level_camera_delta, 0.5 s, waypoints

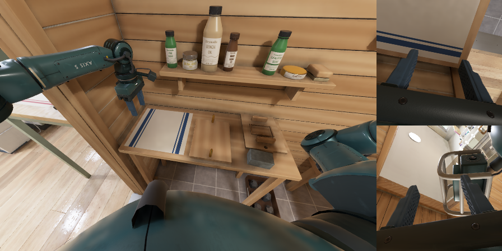R 239 -10 95, -98 -19 1, -15 75 -65, 61. L -206 333 426, 0 100 0, -19 0 -98, 60. Base. Head -12 46. Camera 513, 0 72 70, 100 0 0

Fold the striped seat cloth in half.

R412529533464512444500 L500500500 B500500500
